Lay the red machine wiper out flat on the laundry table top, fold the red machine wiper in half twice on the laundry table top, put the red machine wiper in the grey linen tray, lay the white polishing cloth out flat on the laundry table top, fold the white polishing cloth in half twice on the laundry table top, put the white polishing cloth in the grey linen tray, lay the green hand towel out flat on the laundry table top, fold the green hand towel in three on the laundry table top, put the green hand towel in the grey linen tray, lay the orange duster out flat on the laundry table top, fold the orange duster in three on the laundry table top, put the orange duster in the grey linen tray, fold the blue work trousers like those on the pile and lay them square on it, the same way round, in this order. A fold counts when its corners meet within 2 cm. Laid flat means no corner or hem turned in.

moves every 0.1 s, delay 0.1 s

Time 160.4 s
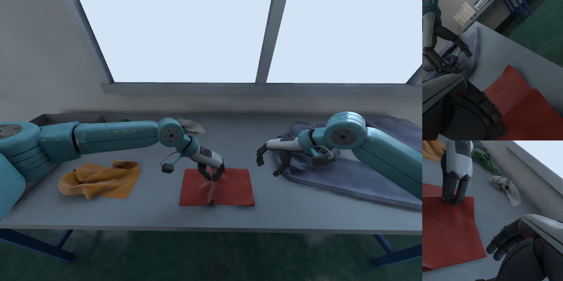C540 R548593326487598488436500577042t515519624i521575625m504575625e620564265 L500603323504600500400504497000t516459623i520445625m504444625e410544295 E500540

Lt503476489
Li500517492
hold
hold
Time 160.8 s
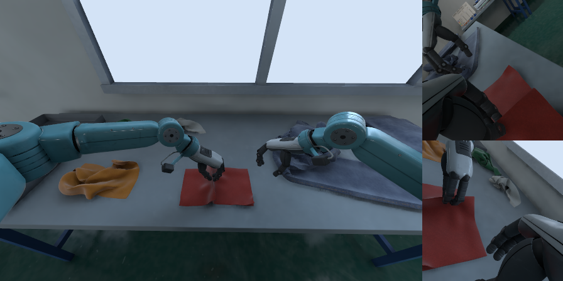C540 R548592326487598488436500577042t515519624i521575625m504575625e620564265 L500603323504600500400504497000t516459623i521444625m504444625e410544295 E500540

hold
hold
hold
hold
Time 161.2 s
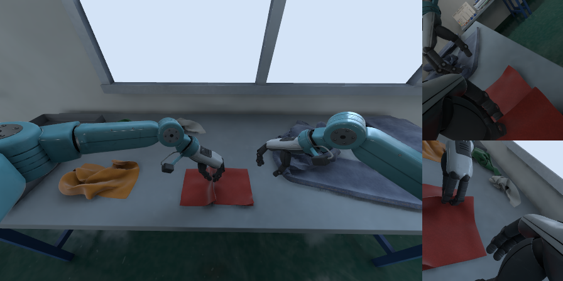C540 R548592326487598488436500577042t515519624i521575625m504575625e620564265 L500603323504600500400504497000t517460623i523445625m504444625e410544295 E500540

hold
hold
hold
hold
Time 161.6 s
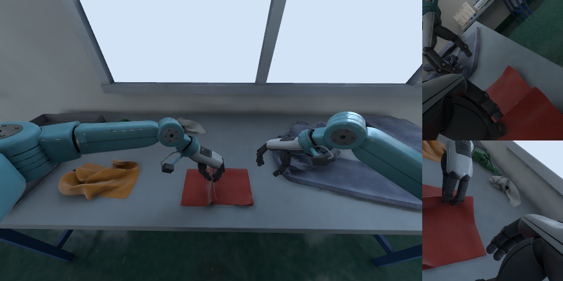C540 R548592326487598488436500577042t515519624i521575625m504575625e620564265 L500603323504600500400504497000t517460623i523445625m504444625e410544295 E500540

hold
hold
hold
hold
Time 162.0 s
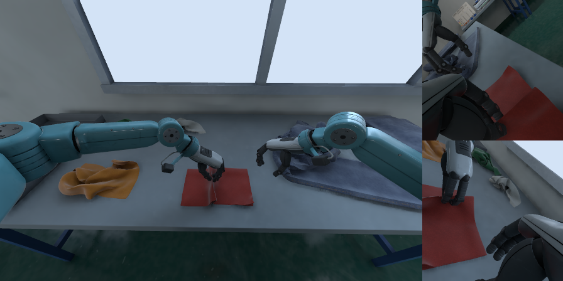C540 R548592326487598488436500577042t515519624i521575625m504575625e620564265 L500603323504600500400504497000t517460623i523445624m504444625e410544295 E500540

hold
hold
hold
hold
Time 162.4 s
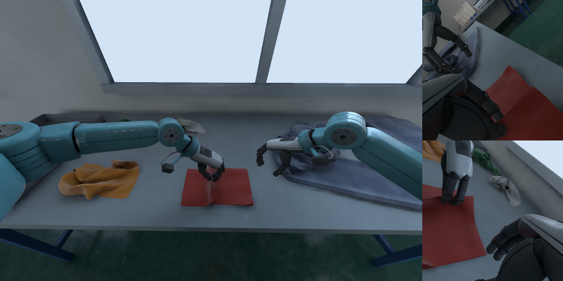C540 R548592326487598488436500577042t515519624i521575625m504575625e620564265 L500603323504600500400504497000t517460623i523445624m504444625e410544295 E500540

hold
hold
L500506500
L500512500i497516493
L499516500
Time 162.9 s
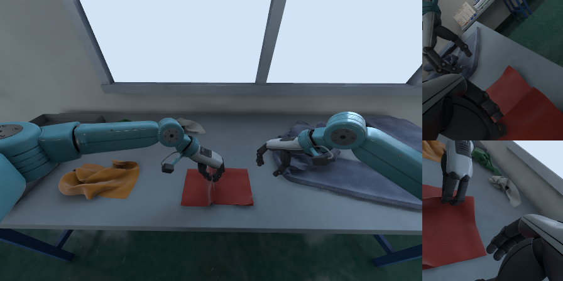C540 R548592326487598488436500577042t515519624i521575625m504575625e620564265 L500604323504600500400504497000t517460623i523445624m504444625e410545295 E500540

L499516500
L500515500
L500514500
L500509500t502482493i502512495m501505498
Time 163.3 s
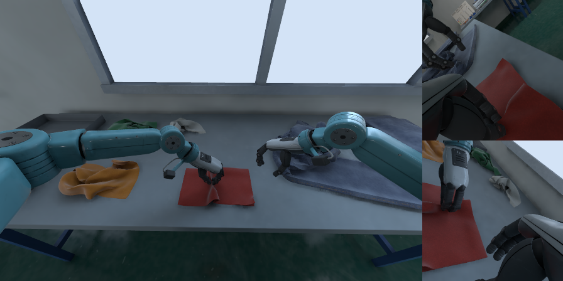C540 R548592326487598488436500577042t515519624i521575625m504575625e620564265 L500610323504600500400504497000t515460623i518445625m504445624e411548295 E500540

Lt501495498i502503499m501500500
L499503500500500501500t500510501i502491501m500491501
Lt499505501i501496501m500496501
Lt499511501i501491500m500492500
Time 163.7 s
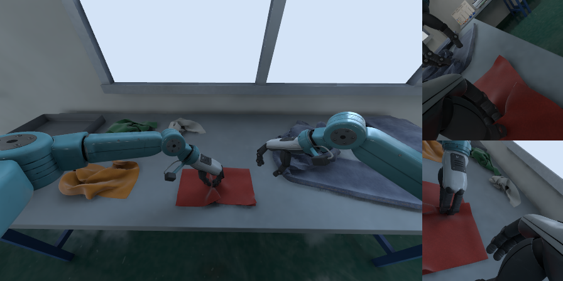C540 R548592326487598488436500577042t515519624i521575625m504575625e620564265 L500612323504600500400504497008t516463623i521441625m504440625e411550295 E500540

Lt499508501i501494500m500497500
L500502500500500501500t499514501i500489500m500492500
Lt500510500i500497500m500498500
Lt500515500i500495500m500494500
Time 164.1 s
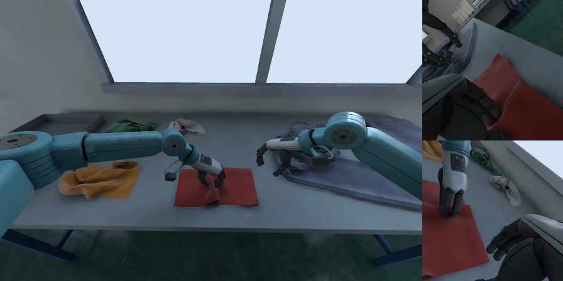C540 R548592326487598488436500577042t515519624i521575625m504575625e620564265 L500612324503600500400503497025t515472624i521432625m504433625e412549295 E500540

Lt500510500i500499500m500498500
Lt500514500i500494500m500492500
L499502500499500501500t501510500i500496500m500495500
Lt501514499i500492500m500491500
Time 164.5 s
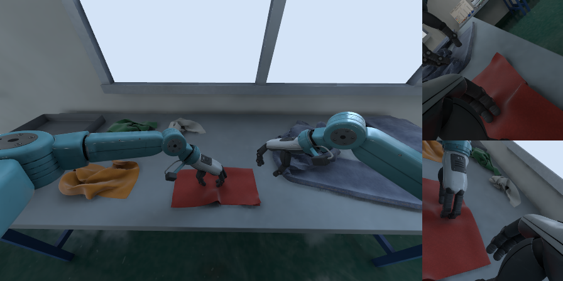C540 R548592326487598488436500577042t515519624i521575625m504575625e620564265 L500612324503600500400503497042t514484624i521428625m504428625e412549295 E500540

L500500500t501508500i500496500m500496500
L502493500t501512500i499490500m500490500
L504485499t501506500i499495500m500494500
L506480499t500496501i500498500m500498500e502486502
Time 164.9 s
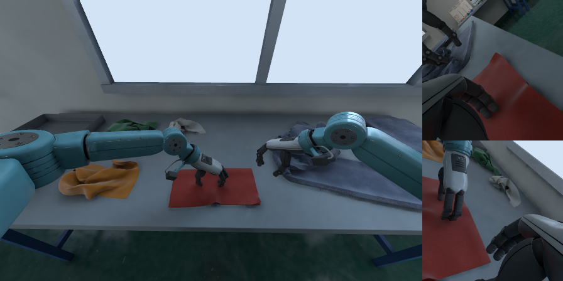C540 R548592326487598488436500577042t515519624i521575625m504575625e620564265 L500610323502600500400502497062t516496624i521419625m504419625e412548295 E500540

L505481500t499491501
L503488501t499491501i500502500m500502500
L501495500i500501500
L500499500
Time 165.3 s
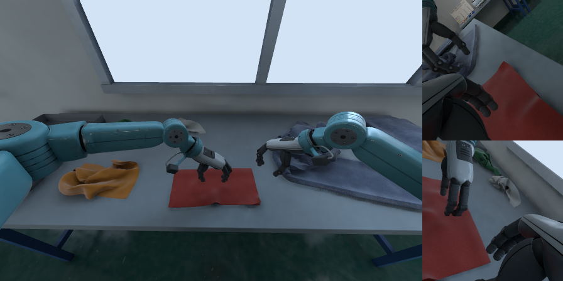C540 R548592326487598488436500577042t515519624i521575625m504575625e620564265 L502604323502600500400502497054t515488625i521419625m504419625e413544296 E500540

hold
hold
L504505500
L508509500
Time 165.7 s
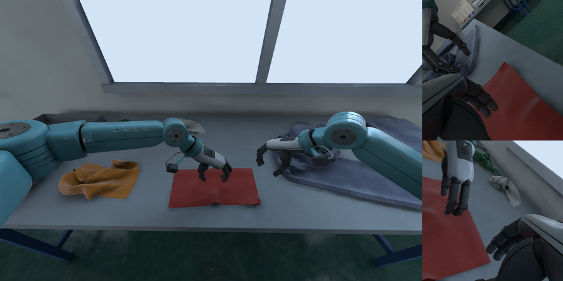C540 R548592326487598488436500577042t515519624i521575625m504575625e620564265 L503604323502600500400502497053t515487625i521420625m504419625e414544296 E500540

L510510499
L509509499501500500500
L505510500
L502511500
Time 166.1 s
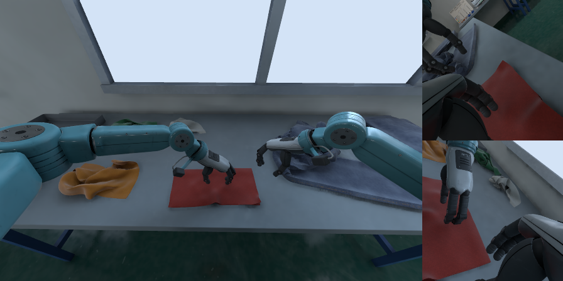C540 R548592326487598488436500577042t515519624i521575625m504575625e620564265 L506608323502600500400502497053t515487625i521420625m504419625e416546297 E500540

L501512500
L501511500
L500507500
hold
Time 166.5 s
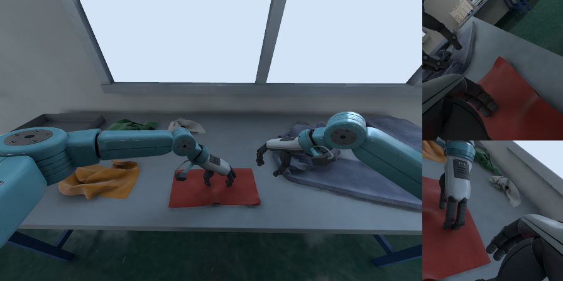C540 R548592326487598489436500577042t515519624i521575625m504575625e620564265 L506612323502600501400502497053t515488625i521420625m504419625e417549297 E500540

Lt500497500i500502500m500501500
Lt501494500i500505500m500502500
hold
Lt501488498i500507499m500504499
Lt501482497i500510498m500507499
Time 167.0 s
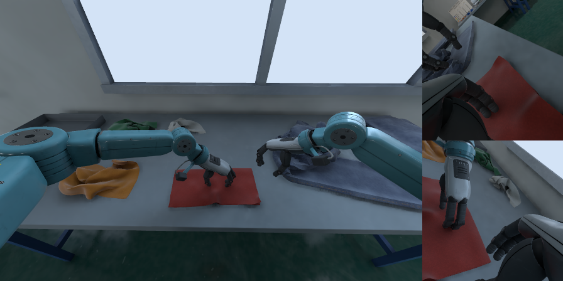C540 R548592326487598488436500577042t515519624i521575625m504575625e620564265 L506612323502600501400502497047t515485625i521424625m504421625e418549297 E500540

Lt502475494i500515497m500510498
L499503499t501482496m500509499
Lt501486497i499511498m500508499
L498501500t500495499i499506499m500505500
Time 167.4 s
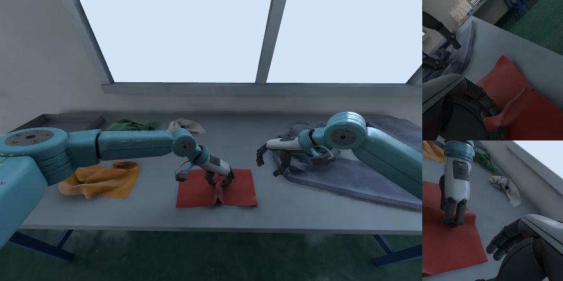C540 R548592326487598488436500577042t515519624i521575625m504575625e620564265 L506613323502600501400502497014t517463620i521437623m504431623e417549297 E500540

L499501500500500499500t500496499i500506499m500504500
Lt500499501i500504500m500503501
Lt500495499i500506499m500504500
L499501500i500506499m500504500
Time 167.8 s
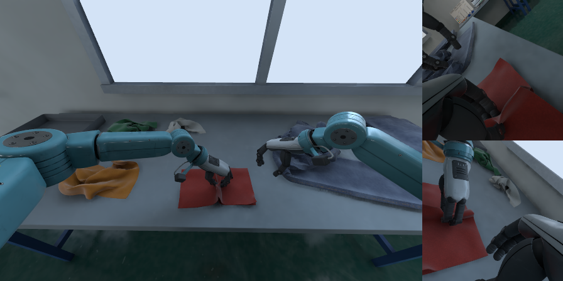C540 R548592326487598488436500577042t515519624i521575625m504575625e620564265 L506613323503600501400503497006t517460621i521441623m504437624e417549297 E500540

Lt501488496i500511497m500506499
Lm500505499
Lt501485494i499512496m500506498
L499502501500500499500t501483493i499514495m500506498
